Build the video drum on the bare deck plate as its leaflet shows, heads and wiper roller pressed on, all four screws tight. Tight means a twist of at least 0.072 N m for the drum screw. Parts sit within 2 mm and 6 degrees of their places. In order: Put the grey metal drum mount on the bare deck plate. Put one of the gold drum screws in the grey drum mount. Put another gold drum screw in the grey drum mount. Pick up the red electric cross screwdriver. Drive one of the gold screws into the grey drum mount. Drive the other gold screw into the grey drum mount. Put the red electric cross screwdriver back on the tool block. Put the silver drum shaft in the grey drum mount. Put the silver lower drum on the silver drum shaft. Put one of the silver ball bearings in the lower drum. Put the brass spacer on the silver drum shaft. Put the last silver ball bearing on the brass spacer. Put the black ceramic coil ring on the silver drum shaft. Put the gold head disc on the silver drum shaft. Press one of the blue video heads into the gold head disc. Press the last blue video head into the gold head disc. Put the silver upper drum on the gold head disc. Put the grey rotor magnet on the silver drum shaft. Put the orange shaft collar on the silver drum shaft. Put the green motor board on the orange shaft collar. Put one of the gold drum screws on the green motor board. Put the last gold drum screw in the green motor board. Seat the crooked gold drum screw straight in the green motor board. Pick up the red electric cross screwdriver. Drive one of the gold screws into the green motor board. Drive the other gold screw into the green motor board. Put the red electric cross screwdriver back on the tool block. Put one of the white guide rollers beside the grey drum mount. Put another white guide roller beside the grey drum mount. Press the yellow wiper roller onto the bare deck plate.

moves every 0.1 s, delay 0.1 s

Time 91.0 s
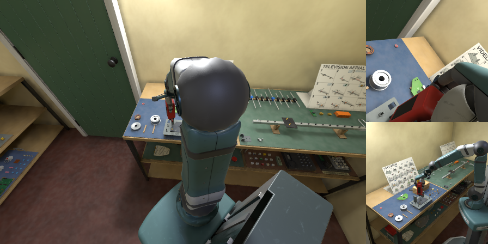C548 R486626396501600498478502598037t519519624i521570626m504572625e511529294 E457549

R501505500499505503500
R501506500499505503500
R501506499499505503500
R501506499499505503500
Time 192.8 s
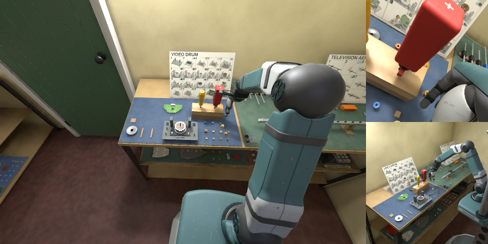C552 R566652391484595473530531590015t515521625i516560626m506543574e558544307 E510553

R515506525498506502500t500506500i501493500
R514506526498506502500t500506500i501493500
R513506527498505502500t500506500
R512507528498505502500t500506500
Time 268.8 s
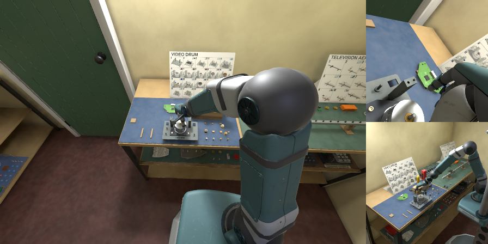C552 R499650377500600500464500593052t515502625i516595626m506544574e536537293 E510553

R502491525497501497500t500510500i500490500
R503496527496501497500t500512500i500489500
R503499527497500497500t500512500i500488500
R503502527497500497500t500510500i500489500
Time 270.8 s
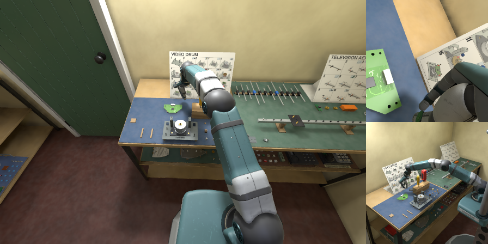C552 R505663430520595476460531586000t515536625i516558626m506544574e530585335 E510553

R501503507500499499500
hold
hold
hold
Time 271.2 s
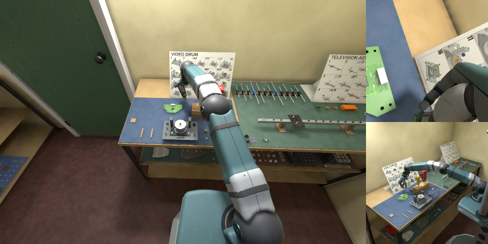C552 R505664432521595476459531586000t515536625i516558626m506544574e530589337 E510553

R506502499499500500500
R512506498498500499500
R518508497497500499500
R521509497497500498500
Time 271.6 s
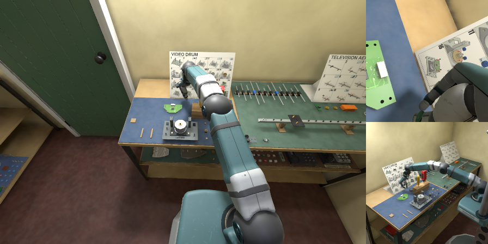C552 R510666431522594473459534585000t515536625i516558626m506544574e532589337 E510553

R522508496497500498500
R522507495496500498500
R523503493496500498500
R523501492497499498500
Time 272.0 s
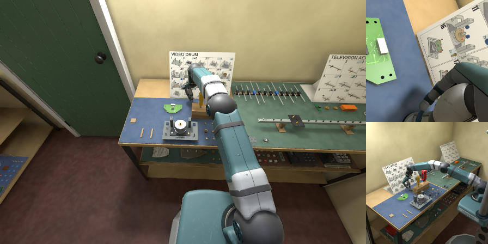C552 R519669429525592468460539583000t515536625i516558626m506544574e536589338 E510553

R519499493498499499500
R513499495498499499500
R506500497
hold
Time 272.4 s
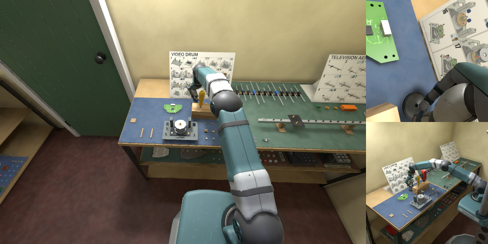C552 R525668427527590467460542581000t515536625i516558626m506544574e538586337 E510553

hold
R501500500
R501501500
R501504500
R501508500
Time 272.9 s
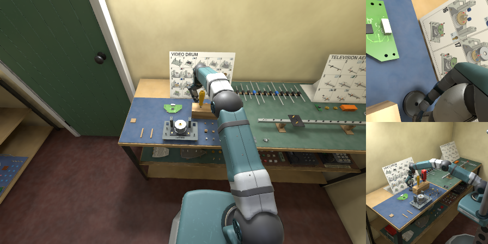C552 R525669427527590467460542581000t515536625i516558626m506544574e538586338 E510553

R500509501
R499509500
R499508500
R500508500
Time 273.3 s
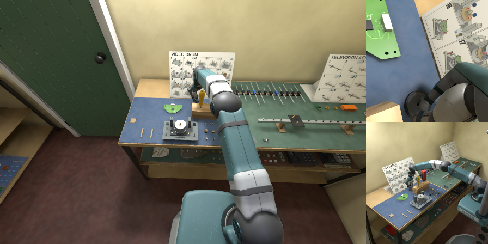C552 R525672427527590466460542581000t515536625i516558626m506544574e538588338 E510553

R500506500
hold
hold
R499503500
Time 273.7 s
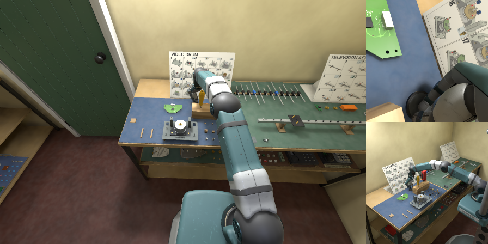C552 R525674427526591467460542581000t515536625i516556625m506544574e538589339 E510553

R497503501500501500500i500502500
R493502502i500503501
R489501503501501501500
R488501504502501501500i499505501
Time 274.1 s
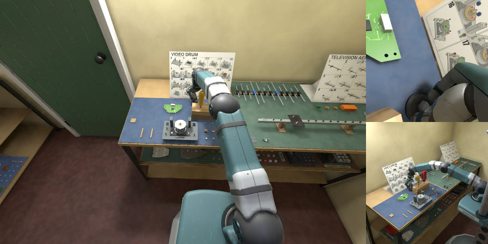C552 R523674428525591467460541582000t515536625i517555625m506544574e537590339 E510553

R488502504i499506501
R488502504502500501500
R487502504i499506502
R487502503502500501500
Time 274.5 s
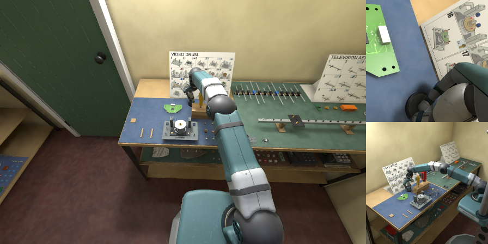C552 R518674430524592470460538584000t515536625i516556625m506544574e535593339 E510553

R488502502i499506502
R487502502502500501500i499507502
R487502502502500501500i499507502
R487502501502500501500
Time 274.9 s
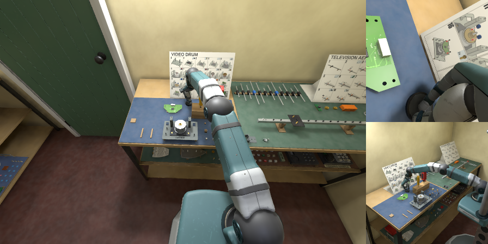C552 R513674431523593473460535585000t515536625i516556625m506544574e533593339 E510553

R487503501502500501500i499507501
R487503501i499507501
R487503501501500501500
R489503501501500501500
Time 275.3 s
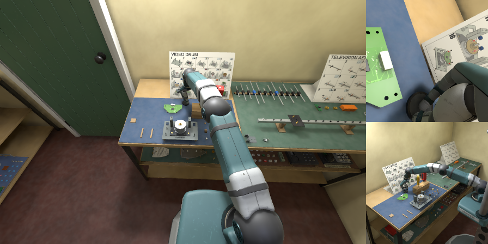C552 R508674432522594475459532585000t515536625i516557625m506544574e531594339 E510553

R493503500501500501500
R496503500
hold
hold
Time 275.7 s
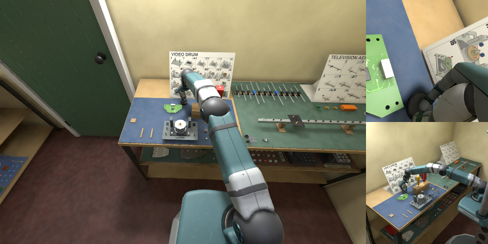C552 R506674433521595476459531586000t515536625i516558625m506544574e530594338 E510553

hold
R499496499
R499489499
R500482499
R501480500i501497500
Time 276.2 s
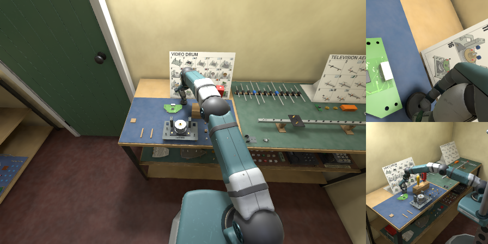C552 R506670432521595476459531586002t515536625i515563627m506544575e530591338 E510553

R501487500i501495499
R501495500500500500500
R501500500i500497499
hold
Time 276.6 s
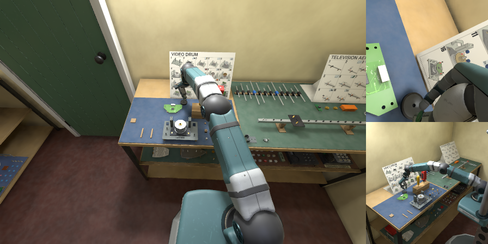C552 R506666432521595476459531586000t515536625i516558626m506544575e530590337 E510553

hold
Rt499495501i499507502
Rt499481503i498523503
Rt500464501i498538500
Rt501460497i500538496
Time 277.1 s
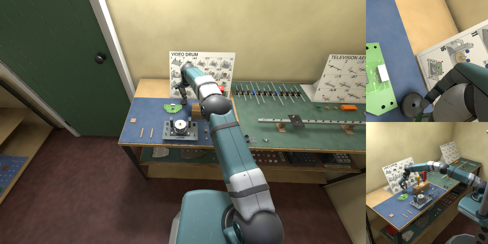C552 R506667432521595476459531586019t514524627i514573628m506544575e530590337 E510553

Rt501470495i501525495
hold
R499500500i501504499
hold
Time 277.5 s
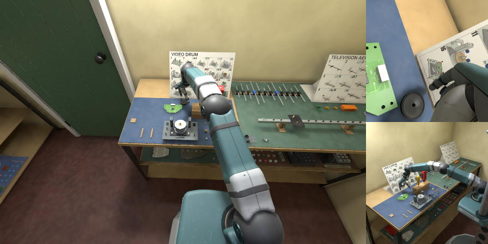C552 R506667432521595476459531586070t515489623i515605624m506544575e530590337 E510553

Rt500499500
hold
R500499500t500515502i500487502
R500497500502500501500t500517500i500483500
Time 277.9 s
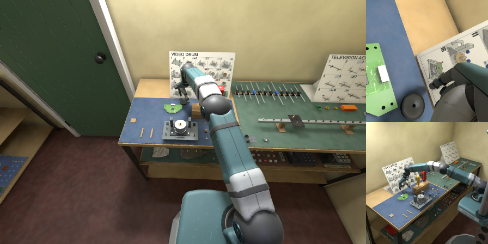C552 R506667432521595476459531586067t515491624i515602625m506544575e530590337 E510553

R501494500504500501500t500515497i500485496
R502491500506501502500t500510491i500488486
R502490501508501502500t500504493i500495492
R502491502508501502500t500502495i500497493
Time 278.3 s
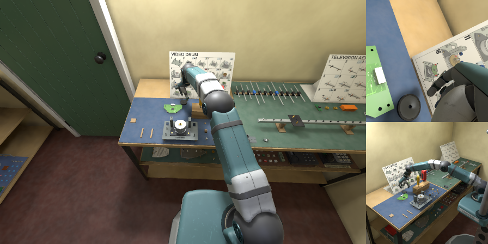C552 R506663433519597484459522589039t516509617i516582615m506544575e531581334 E510553

R503494502508501502500t500503496i499500500
R503500502508501502500t500506498i500495499m500500499
R503505502508501502500t500503496i500499499m500499500
R503511502508501502500t500503500i501497499m500500499
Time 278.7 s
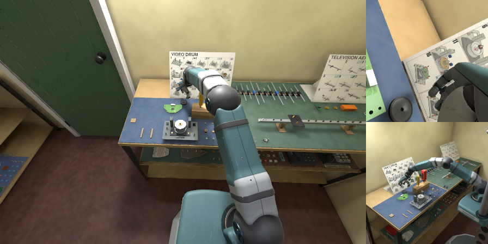C552 R507663434515599495460511591033t516513614i515579613m506544574e532575332 E510553

R503516502507501502500t500506499i501494498m500500497
R502520500506501502500t500499498i500502499m499500500
R501521500505501501500m500500501
R500517500504500501500
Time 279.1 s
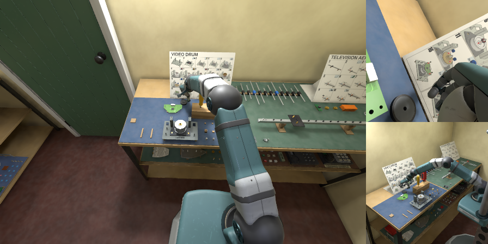C552 R508671435513599504461501592032t516514611i516580612m506543573e533575332 E510553

R500511500
R500505499
R499502499
hold
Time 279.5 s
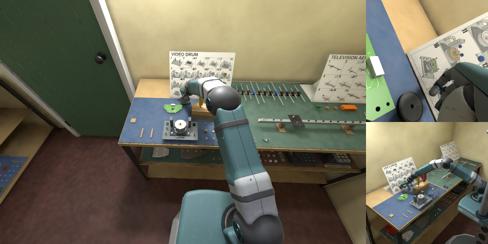C552 R508674435513599506461499592035t516513611i515581612m506544574e533577333 E510553

R500500500
R500501500
R498505500
R495508500500499500500
R494509499
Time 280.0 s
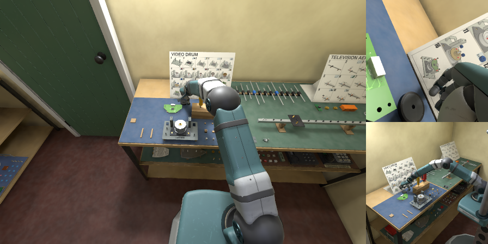C552 R507676435512599506461499592035t516513611i515581612m506544574e532578333 E510553

R496508499
R498509500
R499509500
R500507500
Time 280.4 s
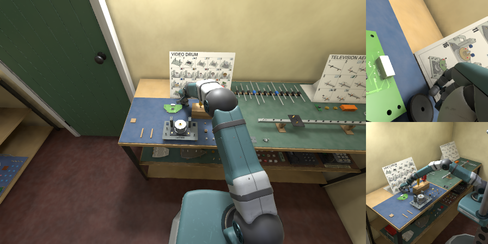C552 R505679435512599506460500592035t516513611i515581612m506544574e531580334 E510553

R500505500
hold
Rt500501499i500498498
Rt501505496i501495496
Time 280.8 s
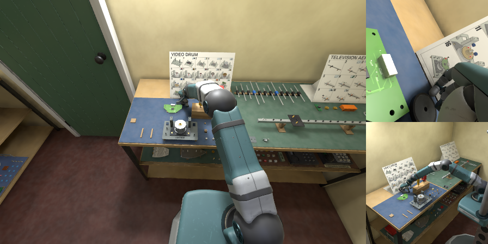C552 R505680435512599506460499592035t515513610i515581611m506544574e531581335 E510553

hold
Rt501505498i501496499
Rt500501500i500499500
Rt500504499i501496499m500500499
Rt500507499i501492498m500500497
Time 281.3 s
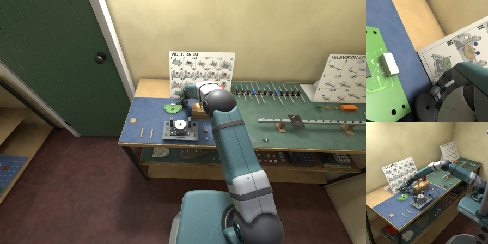C552 R505681435512599506460499592027t516518607i516576607m506544573e531581334 E510553

R502501500t500509498i501491497
Rm500500497
R501500500t501509498i501491498m500500497
Rm500500497
Rm500500497
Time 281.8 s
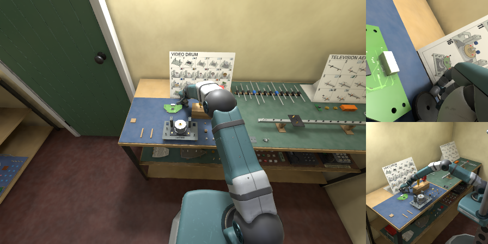C552 R506681435512599506460499592026t516518607i516575607m506544569e531581334 E510553

Rm500500497
R500500500
R500499500m500500497
R500498500
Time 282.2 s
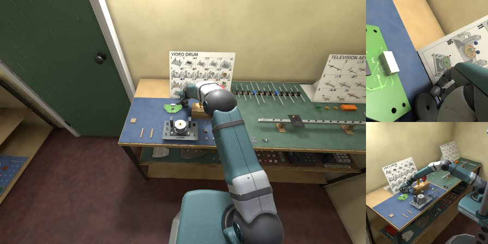C552 R506681435512599506460499592026t516518607i516575607m506544565e531581334 E510553

R500495500
R499490500m500501498
R499484497
R499479493500499500500
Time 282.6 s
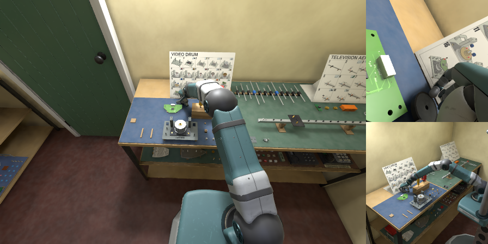C552 R505677434512599506460499592026t517519607i516575608m506545563e531578333 E510553

R498474482
R496472470500498500500
R494473459500497500500
R493476452499497500500
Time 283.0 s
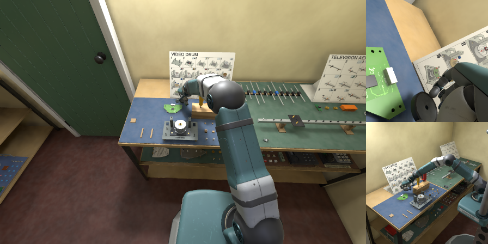C552 R504666423512599507457498590027t516519607i516575608m506545562e532563324 E510553

R493480449499496500500
R493483447499496500500
R493486447499496500500
R493487447499496500500
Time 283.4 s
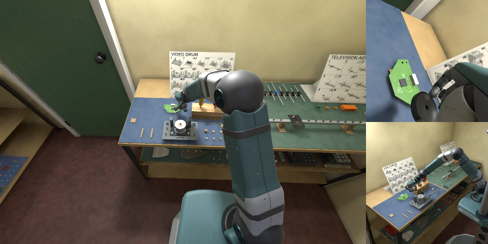C552 R501658401512599508452498588026t516519607i516575608m506545562e533548310 E510553

R493490451499495500500
R494493457499496500500
R494497467499497500500
R496499477499497500500
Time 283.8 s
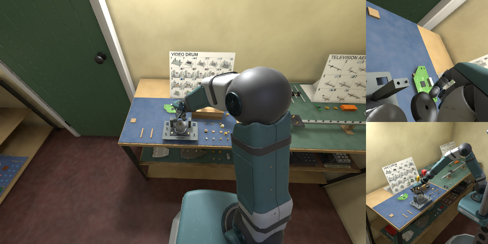C552 R498655383511599509447498585026t516519607i516575608m506545562e534540298 E510553

R497500487
hold
hold
hold
R501500497500501501500
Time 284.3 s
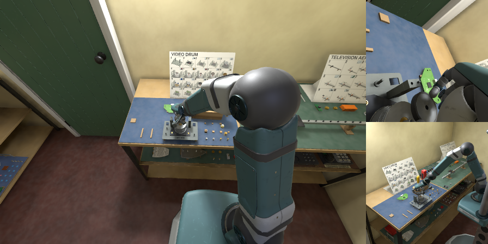C552 R498655380511599508446499584026t516519607i516575608m506545562e534539297 E510553

R502501495501501502500
R502501495502501502500
R503502495502502502500
R503502494502502503500
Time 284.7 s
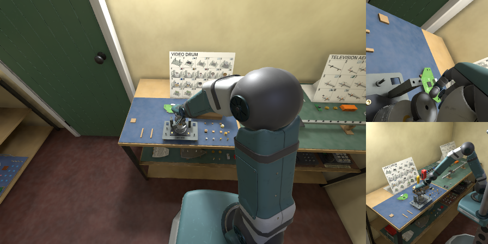C552 R498656378509599510448496585026t516519607i516575608m506545562e534538295 E510553

R503502494503501502500
R502502494502501502500
R502501495502501502500
R502500497
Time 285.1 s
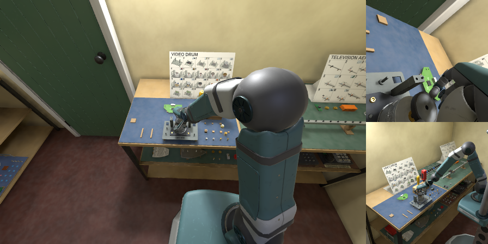C552 R499657375506599513450492586026t516519607i516575608m506545562e535538294 E510553

R501501498501501501500
R501502499
R500503500
R500503501
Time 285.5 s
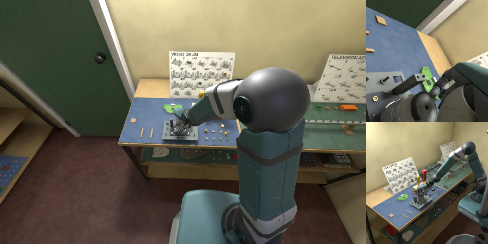C552 R500657375505599515451490586026t516519607i516575608m506545562e535538295 E510553

R500503500
R501502500
hold
R500500500
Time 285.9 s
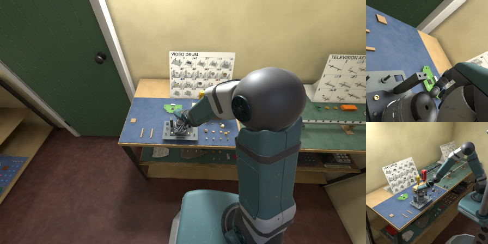C552 R500658375505599515451490586026t517519607i516575608m506545562e534538295 E510553

hold
hold
R500503500
R500505500
R500506500
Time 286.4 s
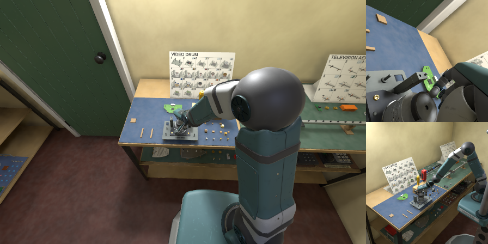C552 R500659375505599515451490586026t517519607i516575608m506545562e534539296 E510553

R500505500
hold
hold
Rt499508498i502490496
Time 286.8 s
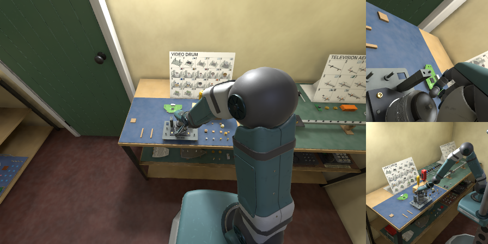C552 R500661375505599515451490586026t517519607i516575608m506545562e533539297 E510553

hold
Rt499506499i501492498
Rt500502499i500497499
Rt500499500i500501500
